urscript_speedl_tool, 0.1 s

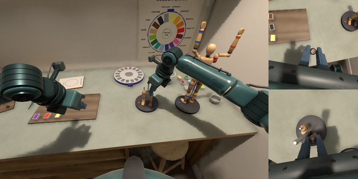R 93 398 451, -22 95 21, 68 0 74, 17. L -197 330 291, 13 87 48, 97 0 -25, 17. Base. Head 0 41. Camera 504, 0 66 75, 100 0 0

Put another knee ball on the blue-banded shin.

speedl(in_tool([-0.003, 0.002, 0.004, 0.00, 0.00, 0.00]), a=5) # right
rq_move(255) # right
speedl(in_tool([0.000, 0.000, 0.000, 0.00, 0.00, 0.00]), a=5) # left
rq_move(254) # left
set_base([0.000, 0.000, 0.00])
set_head([0.00, 0.00])
